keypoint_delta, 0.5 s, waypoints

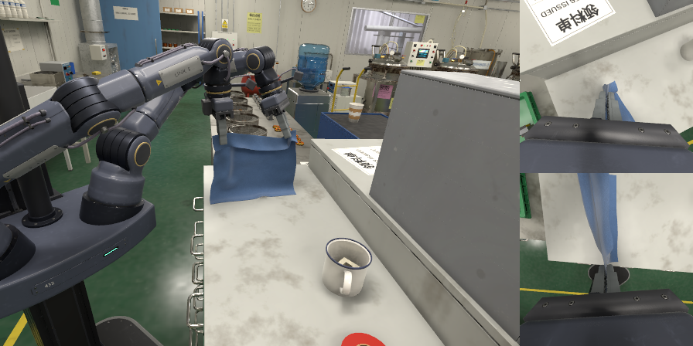R -87 274 772, 8 100 3, 34 0 -94, 3. L 100 268 843, 43 89 -15, -31 -1 -95, 3. Camera 456, 3 43 90, 100 -6 0

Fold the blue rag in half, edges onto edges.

R499502505502501496499501504 L500504505498500498500500507
